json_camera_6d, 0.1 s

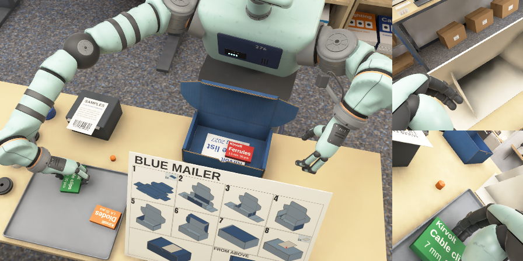R -334 130 1002, -1 55 84, 100 7 -3, 49, tips 13 4 104, 17 66 105, 4 66 105. L 231 43 790, -32 23 92, 25 -91 32, 47, tips 13 -9 104, 17 -69 106, 3 -69 105. Base. Camera 1717, 2 -54 -84
{"right": {"position": [-0.334, 0.130, 1.002], "rotation": [0.079, -0.835, 0.545, 0.997, 0.073, -0.033], "gripper": 0.049, "thumb": [0.013, 0.004, 0.104], "index": [0.017, 0.066, 0.105], "middle": [0.004, 0.066, 0.105]}, "left": {"position": [0.231, 0.043, 0.790], "rotation": [-0.913, -0.334, -0.233, 0.252, -0.913, 0.321], "gripper": 0.047, "thumb": [0.013, -0.009, 0.104], "index": [0.017, -0.069, 0.106], "middle": [0.003, -0.069, 0.105]}, "base": [0.000, 0.000, 0.000]}

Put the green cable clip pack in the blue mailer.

{"right": {"position": [-0.334, 0.130, 1.002], "rotation": [0.079, -0.835, 0.545, 0.997, 0.073, -0.033], "gripper": 0.055, "thumb": [0.013, 0.002, 0.104], "index": [0.017, 0.071, 0.105], "middle": [0.004, 0.071, 0.105]}, "left": {"position": [0.231, 0.042, 0.790], "rotation": [-0.913, -0.334, -0.234, 0.252, -0.913, 0.321], "gripper": 0.047, "thumb": [0.012, -0.009, 0.104], "index": [0.017, -0.069, 0.106], "middle": [0.003, -0.069, 0.105]}, "base": [0.000, 0.000, 0.000]}
